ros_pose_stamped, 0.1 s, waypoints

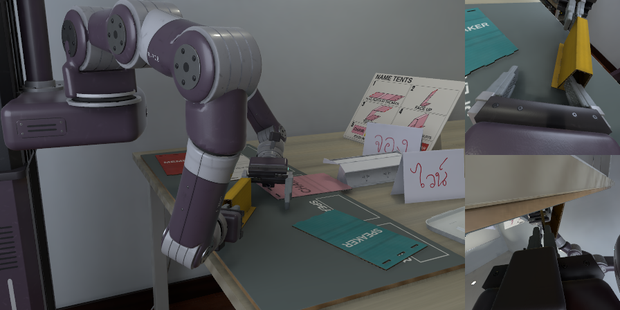R 285 -242 63, 58 79 -19, -80 59 0, 10. L 408 -135 31, -41 -75 -51, -87 49 -1, 94. Base. Camera 29 -977 400, 32 91 -27, 94 -33 0
right_pose: {position: {x: 0.2849, y: -0.2421, z: 0.0631}, orientation: {x: -0.349, y: 0.689, z: 0.286, w: 0.568}}
right_gripper: {position: 0.0100}
left_pose: {position: {x: 0.4083, y: -0.1350, z: 0.0314}, orientation: {x: 0.437, y: -0.751, z: 0.256, w: 0.424}}
left_gripper: {position: 0.0940}
base: {forward: 0.0000, left: 0.0000, turn_left: 0.000}

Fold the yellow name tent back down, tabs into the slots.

right_pose: {position: {x: 0.2772, y: -0.2551, z: 0.0668}, orientation: {x: -0.348, y: 0.689, z: 0.289, w: 0.567}}
left_pose: {position: {x: 0.4078, y: -0.1352, z: 0.0286}, orientation: {x: 0.436, y: -0.753, z: 0.257, w: 0.420}}
base: {forward: 0.0000, left: 0.0000, turn_left: -0.001}
